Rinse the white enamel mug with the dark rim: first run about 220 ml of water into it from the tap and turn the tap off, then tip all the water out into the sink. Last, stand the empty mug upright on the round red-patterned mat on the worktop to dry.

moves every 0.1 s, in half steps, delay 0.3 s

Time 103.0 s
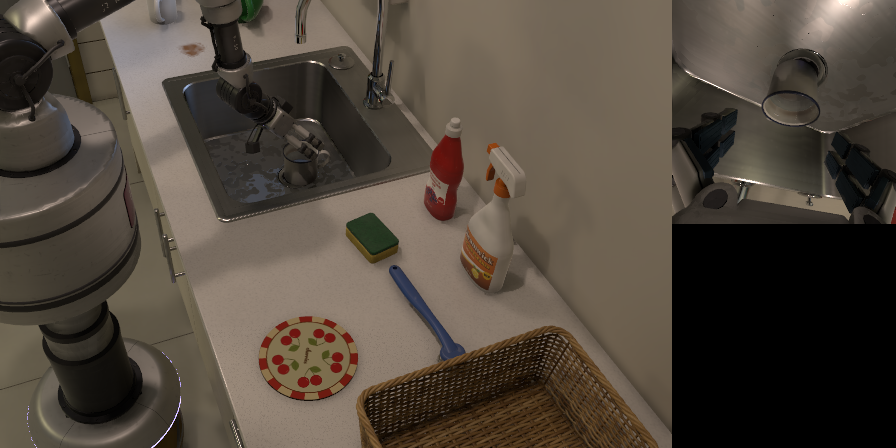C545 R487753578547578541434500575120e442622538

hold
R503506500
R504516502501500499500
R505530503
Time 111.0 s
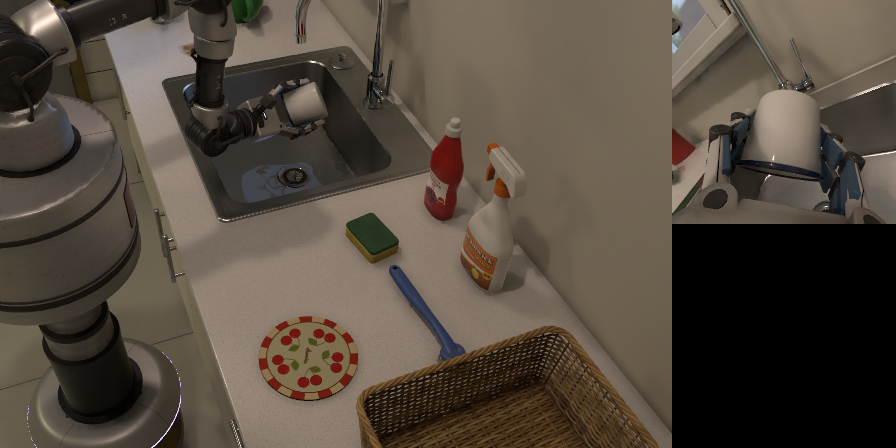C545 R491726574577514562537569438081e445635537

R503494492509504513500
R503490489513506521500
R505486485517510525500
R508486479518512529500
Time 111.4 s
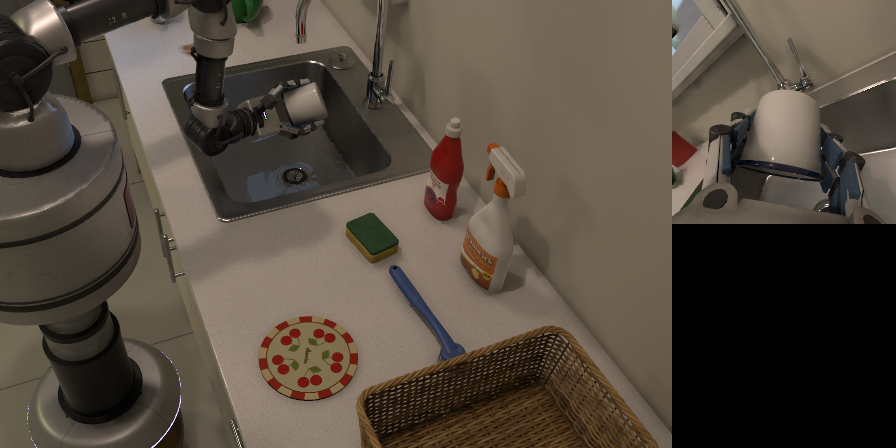C545 R491726573577515562534572439081e445634537

R509486474521512530500
R510486469521514530500
R512486462521516530500
R514484458520518528500
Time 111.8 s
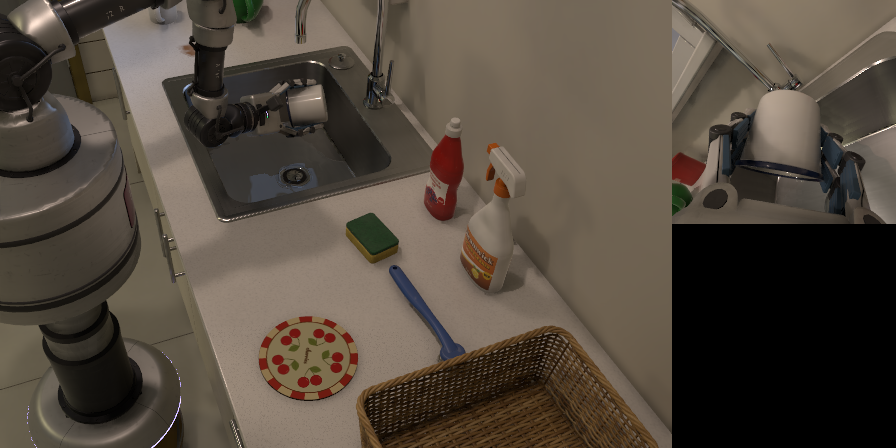C545 R492723570578523558516583447081e446628535

R514484453520520528500
R516484448518522527500
R516486443520522525500
R515488439520524522500
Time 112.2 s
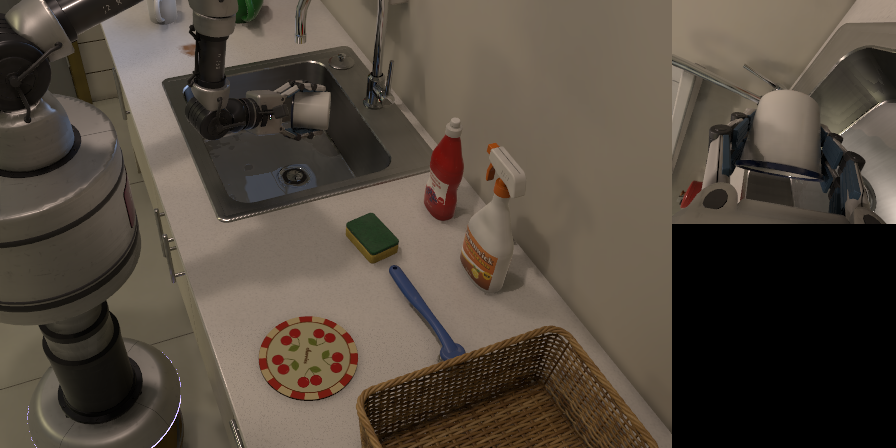C545 R495720562579531553492591460081e447619530

R517488432520526522500
R517488429519526521500
R517490423519528521500
R519490422519528518500
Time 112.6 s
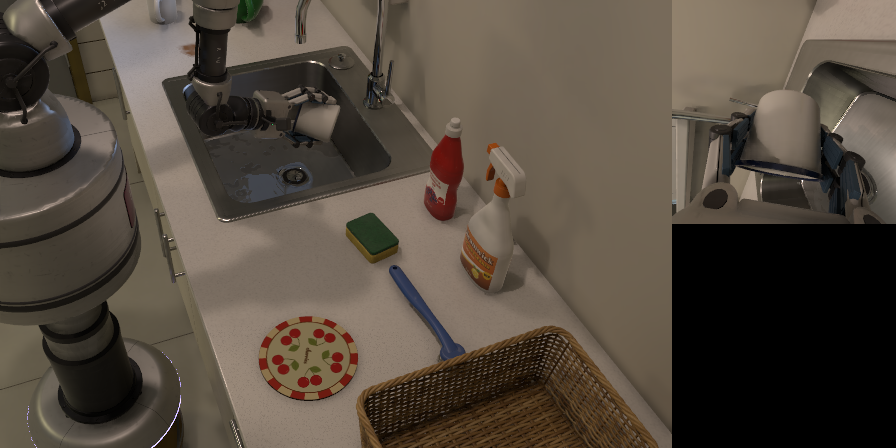C545 R498718550581538545470592476081e448612523

R517490423519528518500
R514490423519530518500
R511488423519530518500
R510490421520530517500
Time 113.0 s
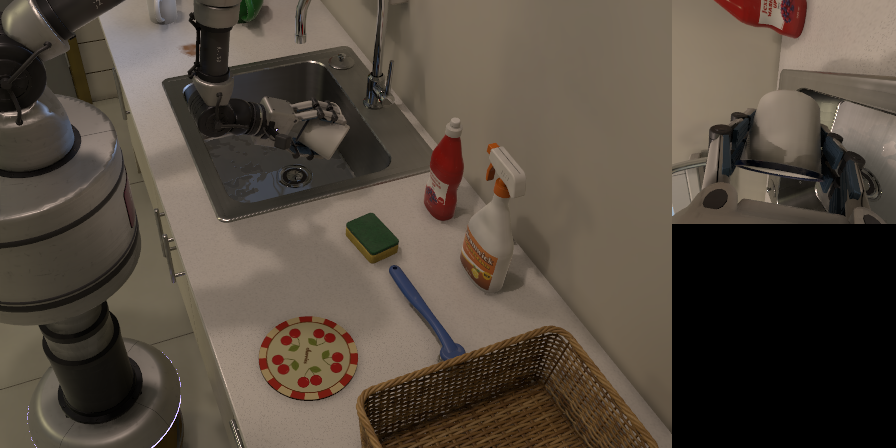C545 R502715534583544535454589496081e450605514

R510492421519532515500
R510496421519532515500
R509498423519532515500
R506500422519532512500
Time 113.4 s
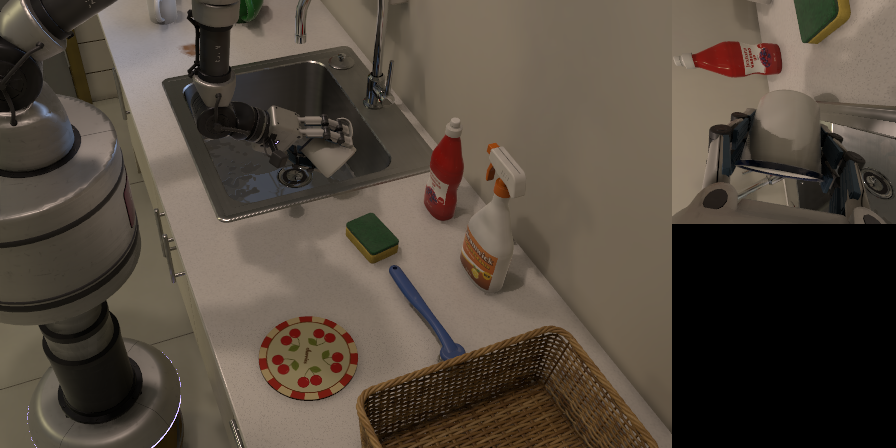C545 R504714518583551524445581519081e450599504

R506500422519532512500
R504500424521532511500
R503500422521532511500
R500502422519532510500
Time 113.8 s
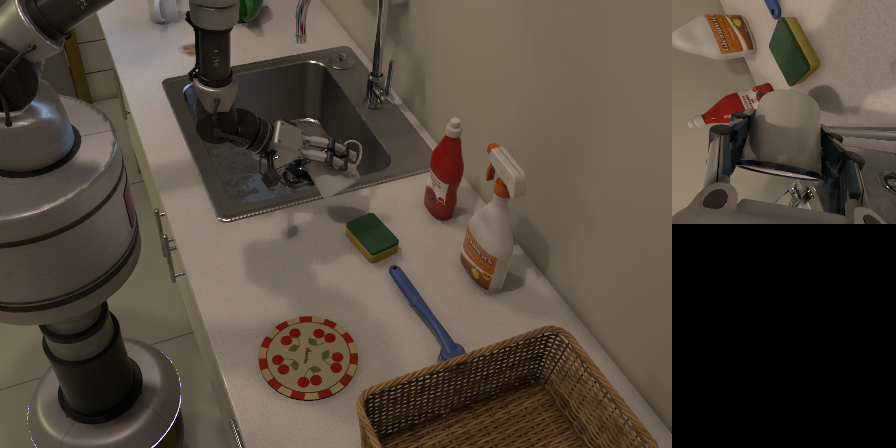C545 R506713503582556513444571543081e450595495

R500502425519534510500
R500500425519534510500
R498500426519534510500
R497502425519534510500
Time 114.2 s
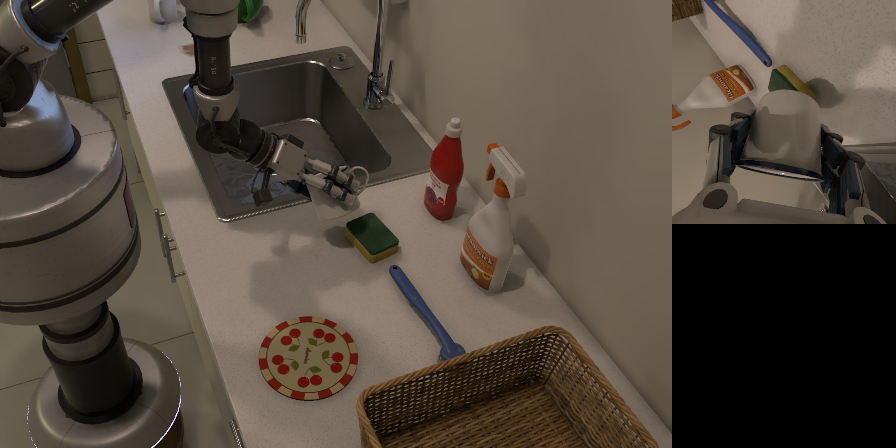C545 R506714486579561503451559565081e449592485

R496502426519534507500
R496502426518534505500
R493502426518534505500
R493502426518534505500
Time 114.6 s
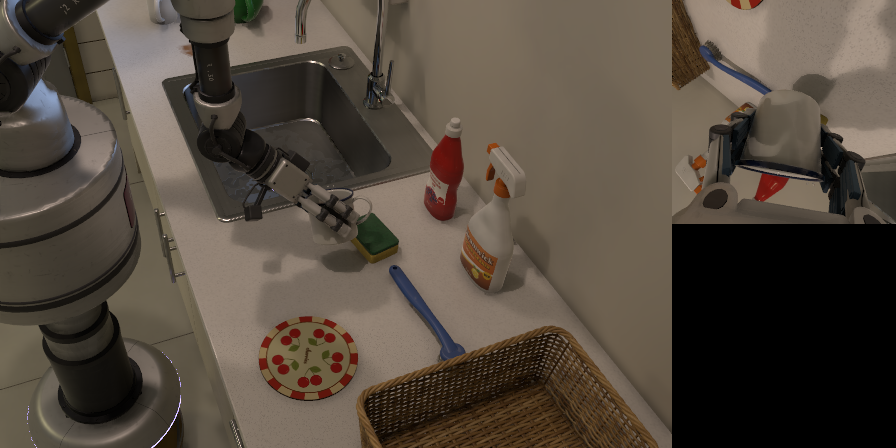C545 R506714471574567494466545582081e447590477

R493502426518534502500
R490504426518534500500
R489504427518536500500
R487504426517536498500
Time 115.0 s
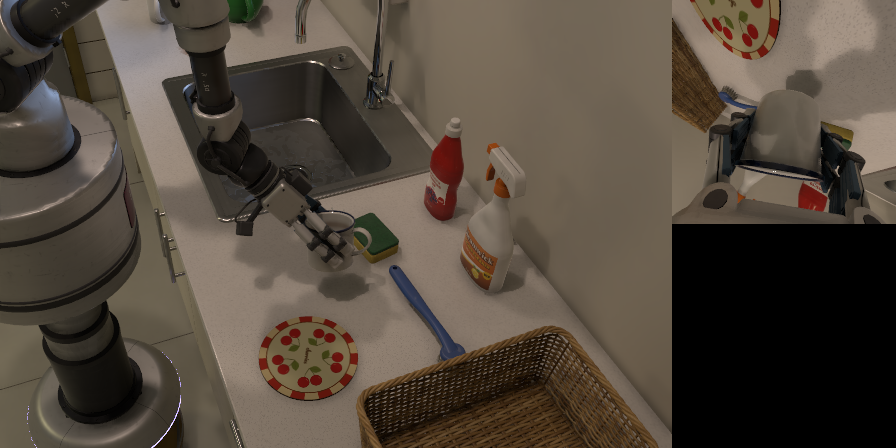C545 R505715456569571486486532594081e445589469

R487504426516536497500
R486504427517536495500
R486504427517536495500
R486504430517534495500
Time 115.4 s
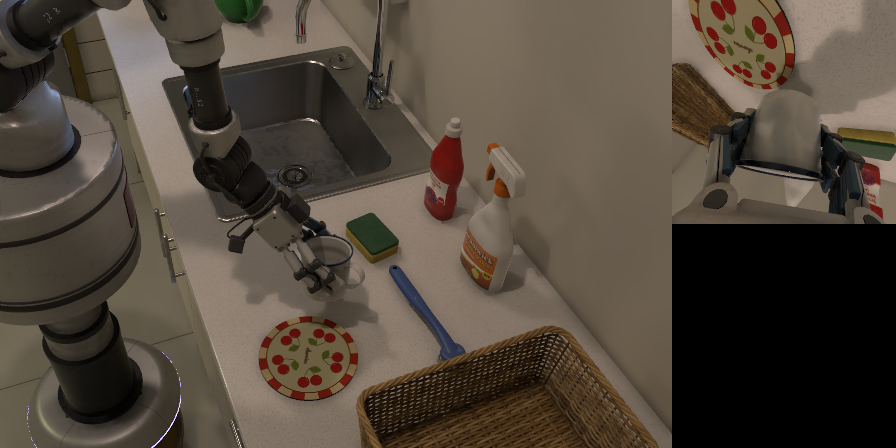C545 R503716441565573479510519598081e443589461

R485504435514530495500
R488502444513528496500
R491502460509520498500
R494500476506512497500
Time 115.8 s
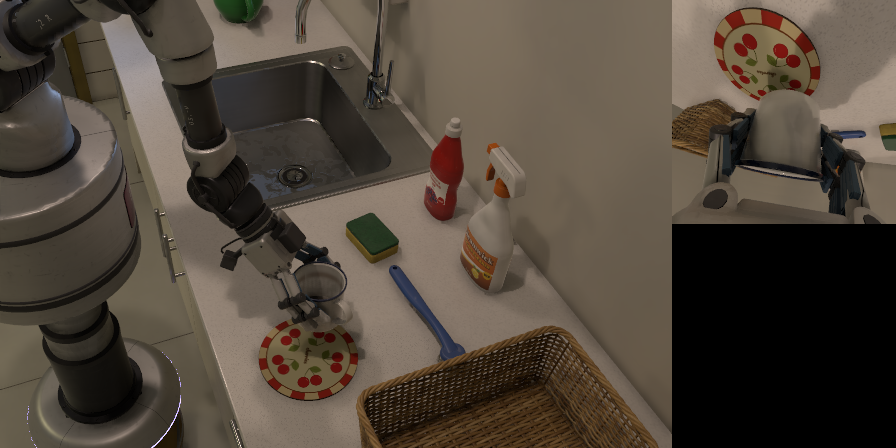C545 R500717426562574472534506594081e441590453

R498500489501506499500
hold
hold
R499500501
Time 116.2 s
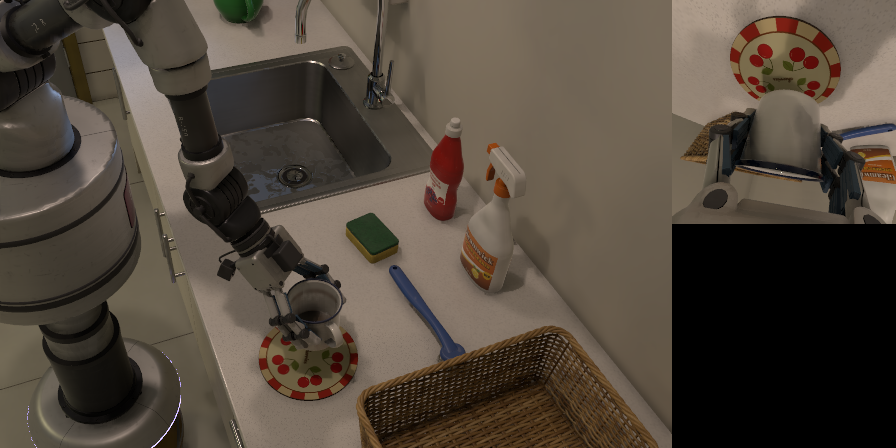C545 R498717418560574469546500589081e440591449

hold
R499504499
R499514496
R496528490500502500500
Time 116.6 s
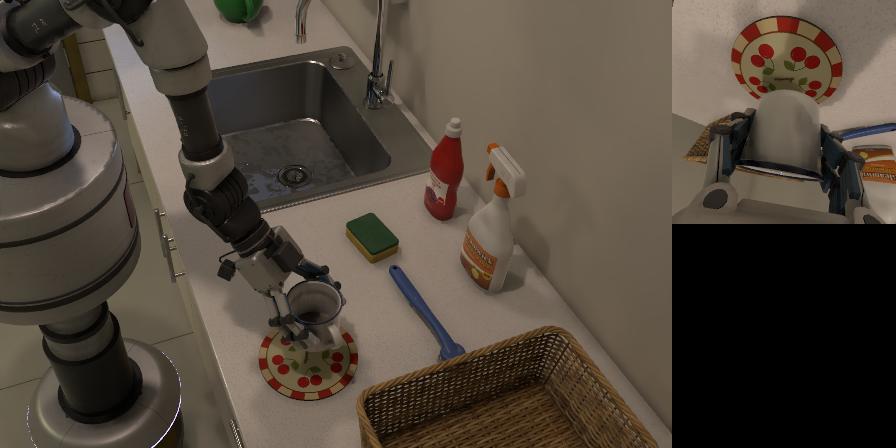C545 R498717418559574469547500589081e440591449

R494544484500504500500
R495548483500504500500
R496544487
R497530494500502500500
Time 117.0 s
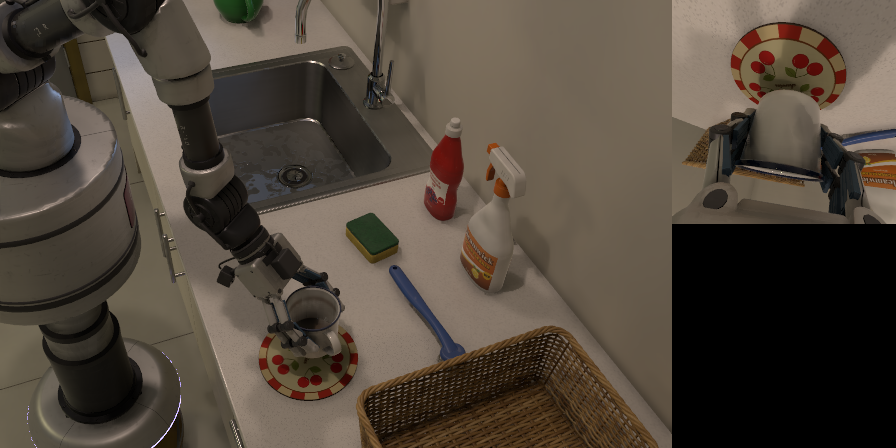C545 R498720417559574468547500588081e441593447

R499518499
R499508501
hold
hold
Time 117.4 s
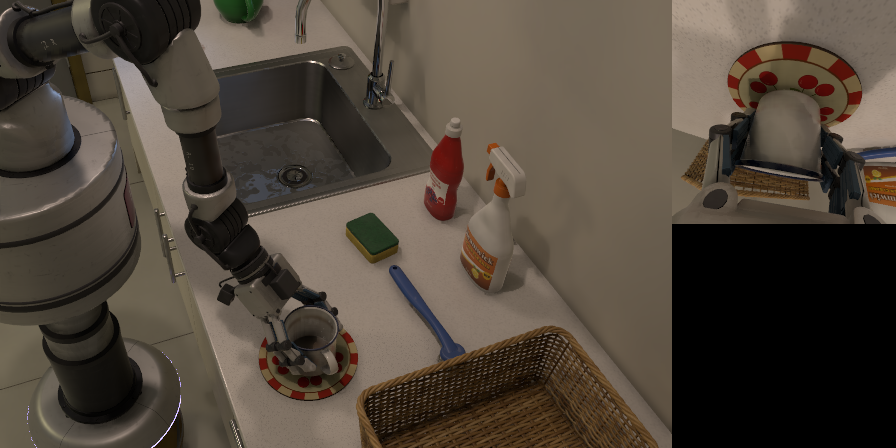C545 R497730414558574467549500587081e445601444

R500506503500500500525
hold
R500502500
hold
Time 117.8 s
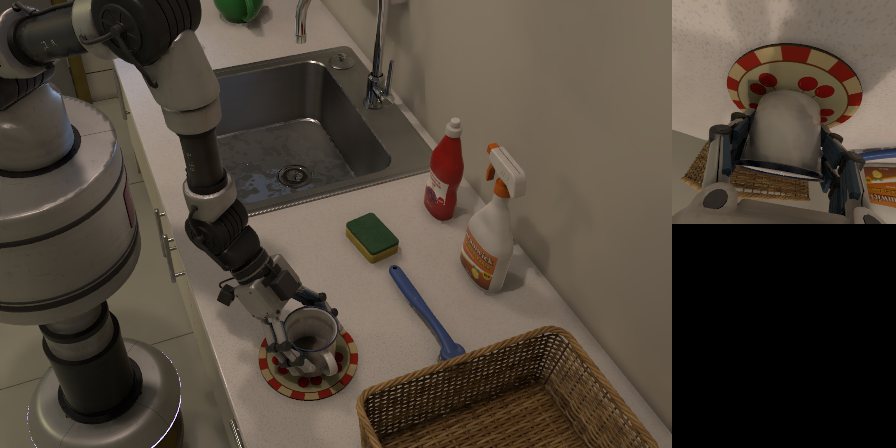C545 R497730414558574467549500587082e445601444

hold
hold
R500496500500500500512
R497488503
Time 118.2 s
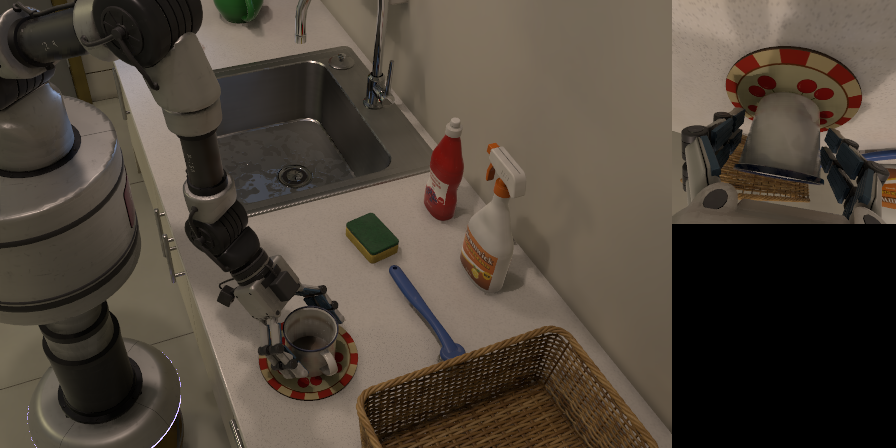C545 R497730414558574467549500587109e445602444

R490474507
R482458510
R478442512
R478428512501500501500
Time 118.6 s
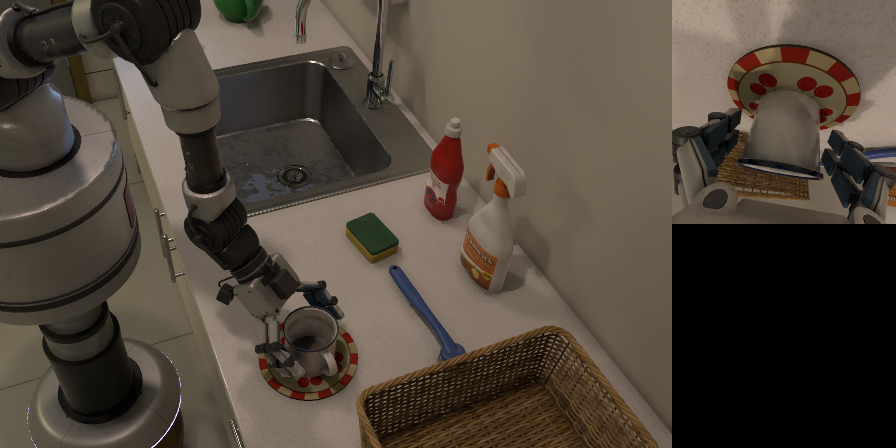C545 R497729415558574467549500587116e445601444

R481418512503500503500
R484410509503500506500
R490410507503500506500
R493416504504500507500
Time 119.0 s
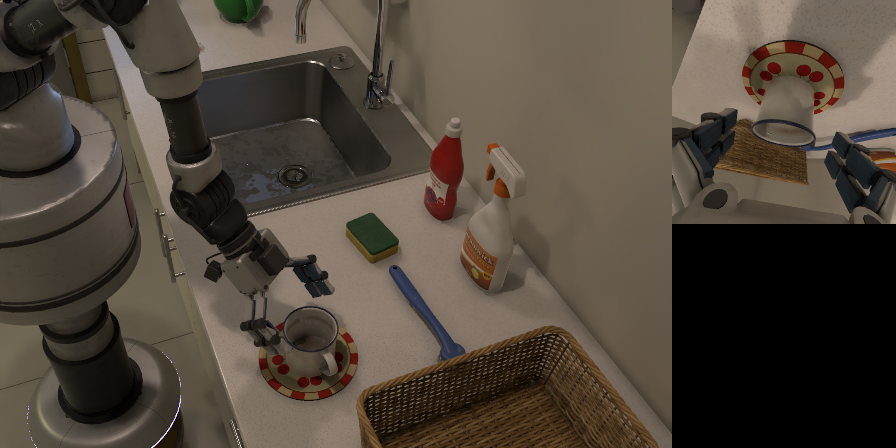C545 R493718417558575468549500587120e439590447

R497434503
R499454501503500503500
R499476501
R500490500501500501500
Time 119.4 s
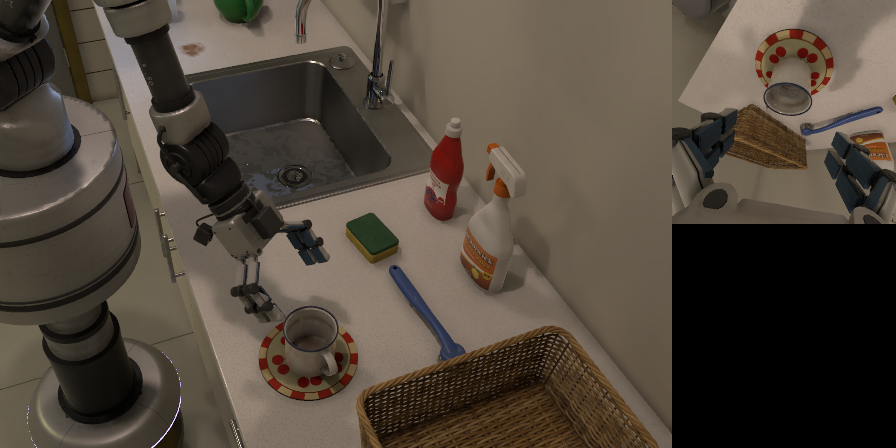C545 R490698418555578469549500587120e426575454

hold
hold
hold
hold
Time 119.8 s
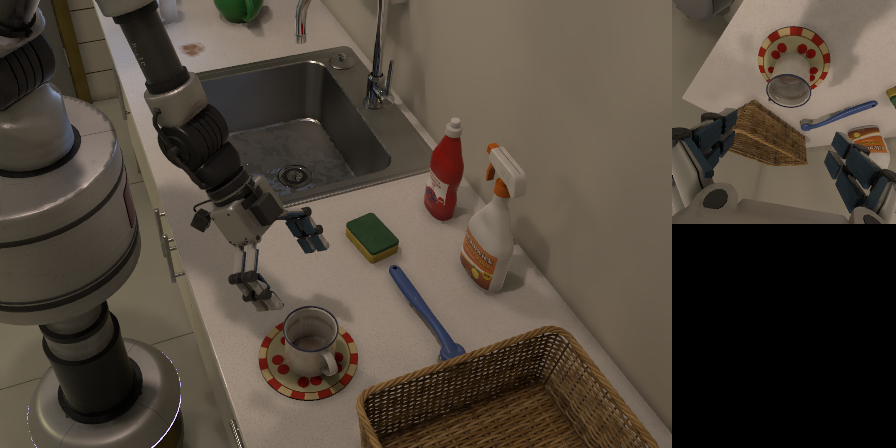C545 R490694419554579470549500587120e421571457

hold
hold
hold
hold
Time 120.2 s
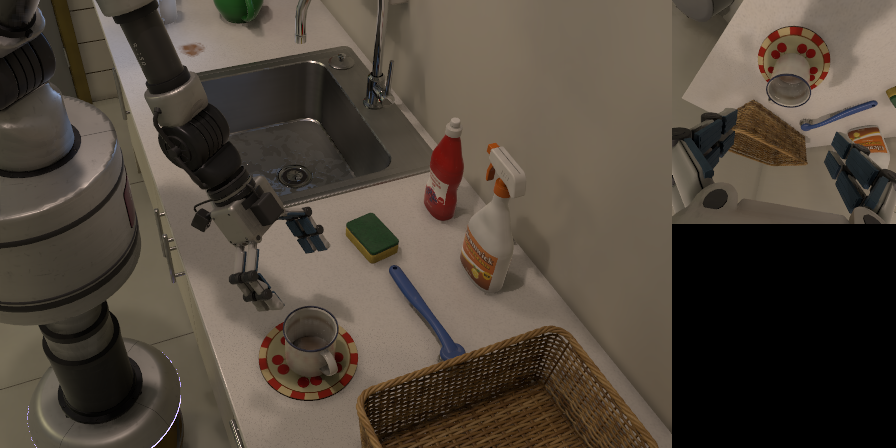C545 R490694419554579470549500587120e421571457

hold
hold
hold
hold
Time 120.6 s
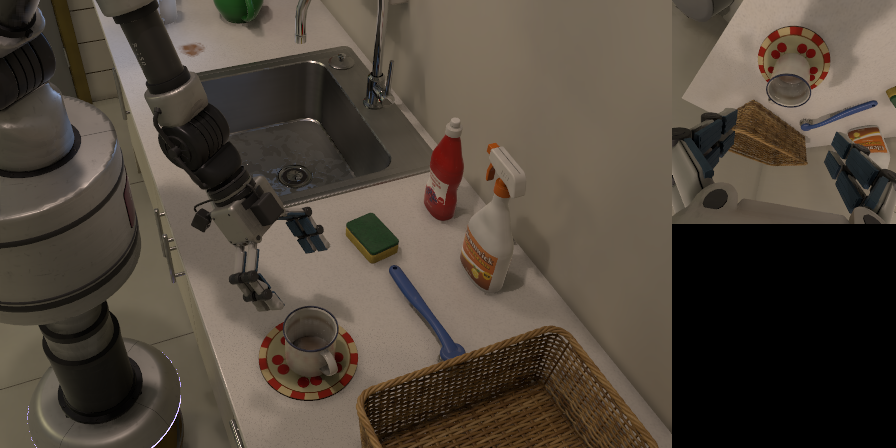C545 R490694419554579470549500587120e421571457

hold
hold
hold
hold
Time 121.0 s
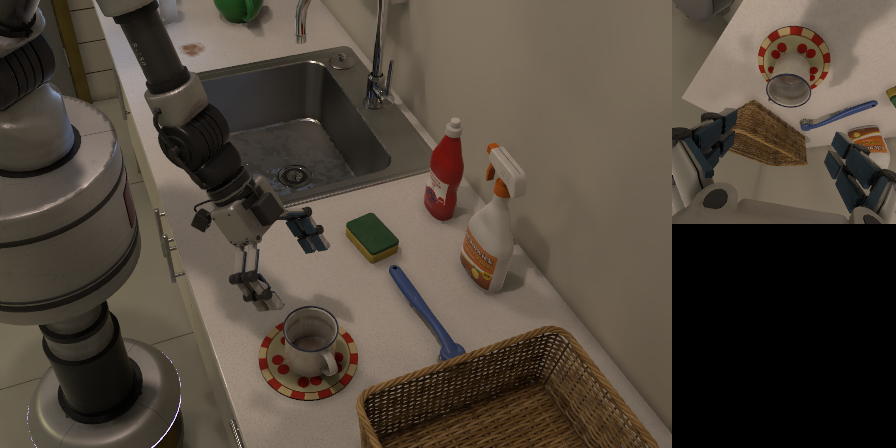C545 R490694419554579470549500587120e421571457

hold
hold
hold
hold
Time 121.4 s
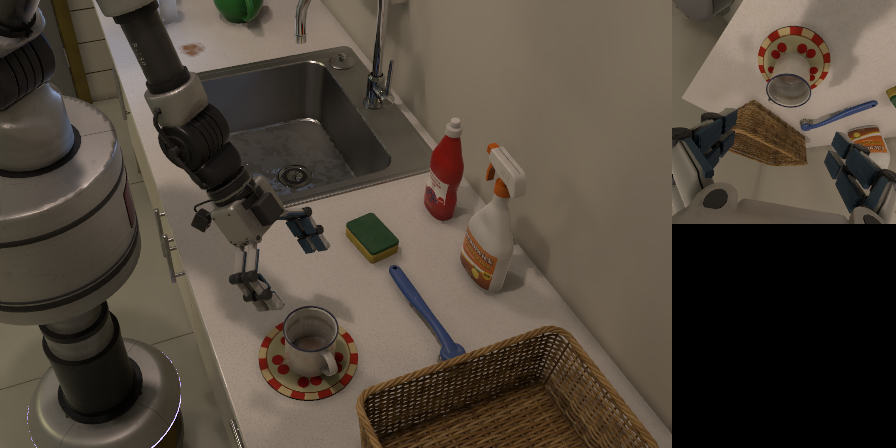C545 R490694419554579470549500587120e421571457

done
